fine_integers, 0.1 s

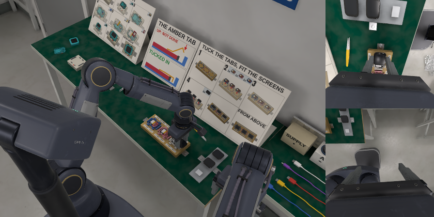R 302 -255 284, 0 0 -100, 0 -100 0, 110. L 490 67 58, 0 0 -100, -100 8 0, 35. Camera -81 -337 1085, 48 43 -76, 66 -75 0
30150,-25486,28372,31416,1,-30,11000,48952,6697,5763,-21356,23040,-17,3505

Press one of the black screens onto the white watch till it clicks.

30144,-25476,28375,31409,2,-15,11000,48950,6712,5591,-21342,23032,-18,3006
